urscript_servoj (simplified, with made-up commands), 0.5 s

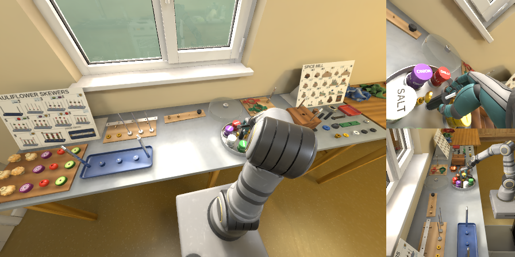R joints 10 5 -30 125 40 19 -50, 410 -230 88, 1 0 -100, 92 -39 1, 28, tips 12 19 104, 18 59 105, 4 59 105. Torso joints 446. Base. Camera 16 143 635, 64 -13 -75, -20 -98 0
servoj([0.1795, 0.0895, -0.5150, 2.1744, 0.7032, 0.3276, -0.8793])
rq_move(167)
set_thumb([0.012, 0.019, 0.104])
set_index([0.018, 0.059, 0.105])
set_middle([0.004, 0.059, 0.105])
set_torso([0.446])
set_base([0.000, 0.000, 0.0000])

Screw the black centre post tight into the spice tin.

servoj([0.5897, 0.3696, -0.2940, 1.8042, 0.8977, 1.0800, -1.9025])
set_index([0.018, 0.058, 0.106])
set_base([0.000, 0.000, -0.0001])
